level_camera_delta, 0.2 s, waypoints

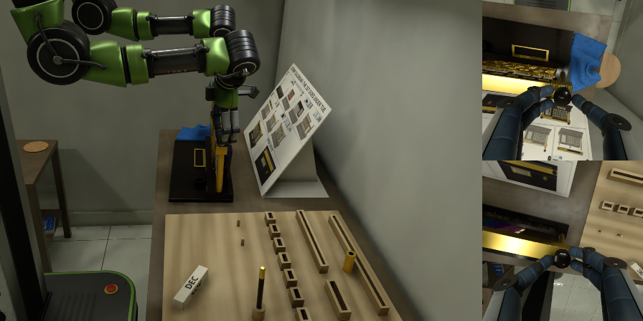R -13 437 912, 1 100 -1, 42 -1 -91, 23, tips 0 -23 144, 12 17 145, -12 18 146. L -44 435 1232, 1 100 -1, -15 1 99, 27, tips 0 22 145, 12 -22 147, -12 -21 146. Base. Camera 1423, 4 48 88, 100 -7 0

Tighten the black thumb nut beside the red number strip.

R500499501501470501497t500503499i500500500m500500500 L500500501501471502501i500500500m500499500 B500500500
